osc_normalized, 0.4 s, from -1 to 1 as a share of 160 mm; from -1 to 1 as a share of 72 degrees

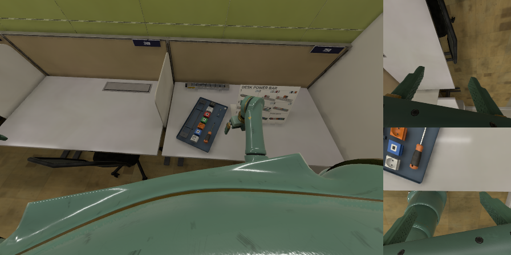R 358 -310 1041, 0 0 -100, 0 -100 0, 110. L 312 575 1295, 27 32 -91, -77 63 0, 78. Base. Head -10 61. Camera 76 -9 1659, 48 -9 -87, -17 -98 0

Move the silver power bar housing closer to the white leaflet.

[-0.003, 0.002, 0.002, 0.000, 0.000, 0.000, -1.00, 0.000, 0.000, 0.000, 0.000, 0.000, 0.000, -0.42, 0.164, -0.211, -0.116, 0.000, 0.000]
